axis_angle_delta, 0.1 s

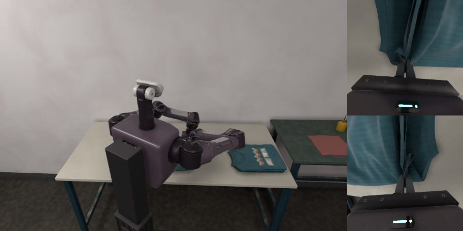R 411 10 45, -1 28 -96, 48 -84 -25, 4. L 605 111 46, 4 22 -98, -51 84 17, 4. Base. Camera -603 -611 1123, 71 49 -50, 56 -83 -3

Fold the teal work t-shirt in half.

right position: 0.1 -0.1 -0.3; rotation: 0.91 0.41 0.00 0.6; gripper: 0.0
left position: 0.2 -0.2 -0.3; rotation: 0.39 0.27 -0.88 0.6; gripper: 0.4
